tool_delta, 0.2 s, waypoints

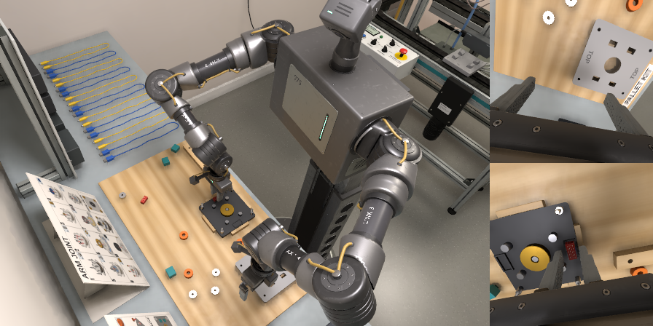R -22 1190 783, -1 100 0, -61 0 79, 26. L 113 1094 422, 0 100 0, 73 0 69, 110. Base. Camera 1250, 5 79 62, 100 -7 0

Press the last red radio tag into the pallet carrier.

R560544468500500484503 L500500500500500500500 B500500501
